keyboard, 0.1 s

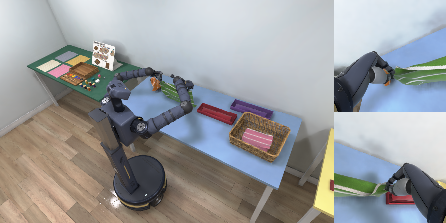R 73 1123 1450, 6 99 15, 81 -14 57, 0, tips 14 39 125, 17 53 126, 7 44 67, -10 42 60, -21 41 54. L -179 1127 1637, 13 99 9, -36 13 -92, 0, tips 12 -41 125, 19 -51 126, 7 -45 62, -10 -43 56, -22 -42 51. Base. Camera 1336, -7 69 72, 99 10 0

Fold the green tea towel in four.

R> a7 f7 s9 j1 L> a6 f7 s9 k1
